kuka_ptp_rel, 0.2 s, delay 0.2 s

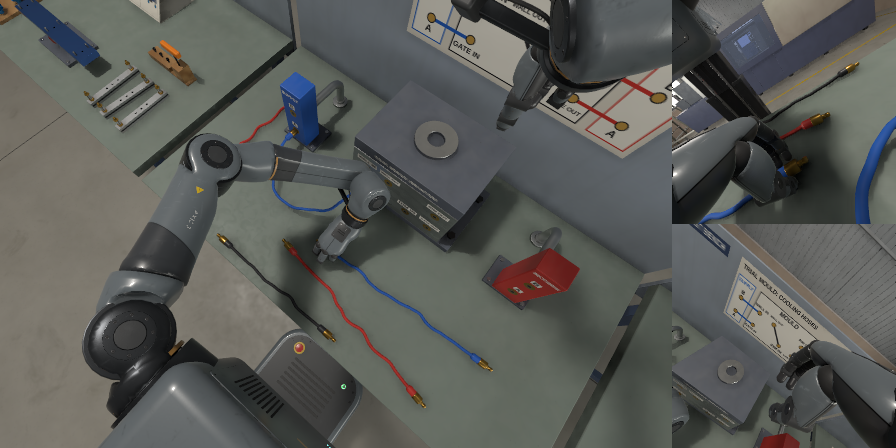R joints 125 45 -79 60 -86 90 -137, 591 5 553, 0 0 -100, 100 0 0, 30, tips 17 24 124, 26 70 125, 6 70 125, -13 40 67. L joints 73 48 -100 74 -64 93 39, 428 180 18, -9 12 -99, 100 4 -8, 22, tips 17 -27 123, 25 -66 124, 6 -65 124, -13 -40 67. Torso joints 713. Base. Camera 250 6 871, 27 21 -94, 63 -78 0

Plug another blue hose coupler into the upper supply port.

R: PTP_REL {A1 0.00, A2 0.08, A3 0.01, A4 0.10, A5 0.01, A6 0.01, A7 0.03}
R: GRIP(30.2)
L: PTP_REL {A1 0.01, A2 0.01, A3 0.00, A4 0.06, A5 -0.01, A6 -0.02, A7 0.05}
L: GRIP(13.2)
L: SET_thumb({thumb_x 0.0, thumb_y -2.7, thumb_z 0.0})
L: SET_index({index_x 0.1, index_y 2.1, index_z 0.0})
L: SET_middle({middle_x 0.0, middle_y 2.1, middle_z 0.0})
